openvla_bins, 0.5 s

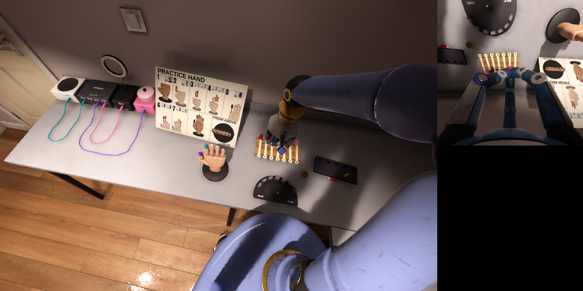R 196 -13 676, 2 45 90, -72 -61 32, 0, tips 0 -6 146, 7 4 146, -7 4 147. Base. Head 33 59. Camera 825, 0 -51 -86

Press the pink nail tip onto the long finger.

24 109 91 135 125 117 2 128 128 128 128 128 128 128 128 128 128 128 128 128 128
